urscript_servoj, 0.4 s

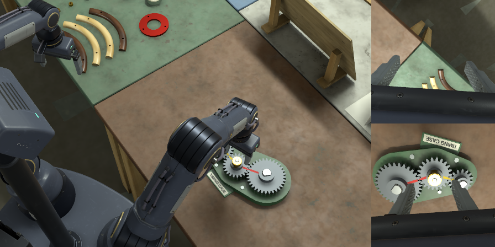R joints -10 26 -20 104 -15 49 6, 446 -269 134, 0 0 -100, 7 100 0, 60. L joints -16 6 -22 105 -19 69 17, 383 300 250, 0 0 -100, -26 97 0, 108. Torso joints 538. Camera -258 -590 1569, 43 30 -85, 53 -85 -4
servoj([-0.1831, 0.4619, -0.3465, 1.8200, -0.2581, 0.8527, 0.1129]) # right
rq_move(115) # right
servoj([-0.2819, 0.0970, -0.3795, 1.8399, -0.3349, 1.2003, 0.2900]) # left
rq_move(5) # left
set_torso([0.538])

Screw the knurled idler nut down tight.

servoj([-0.2402, 0.2820, -0.3566, 1.8531, -0.2963, 1.0076, 0.1269]) # right
rq_move(54) # right
